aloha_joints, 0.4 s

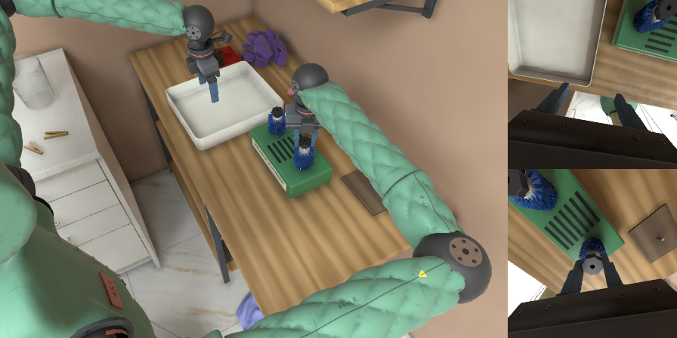R joints 86 22 -86 96 -94 93 -152, 767 63 171, 0 0 -100, 72 -69 0, 34. L joints 123 63 -124 118 101 -80 34, 671 360 242, 1 0 -100, -27 -96 0, 84. Torso joints 654. Camera 191 -406 974, 40 48 -78, 74 -67 -4
[2.148, 1.098, -2.159, 2.058, 1.754, -1.389, 0.597, 0.76, 1.493, 0.383, -1.501, 1.681, -1.647, 1.615, -2.658, 0.31, 0.654]

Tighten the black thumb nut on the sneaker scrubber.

[2.148, 1.097, -2.160, 2.057, 1.754, -1.389, 0.596, 0.76, 1.490, 0.383, -1.503, 1.682, -1.650, 1.613, -2.657, 0.22, 0.654]
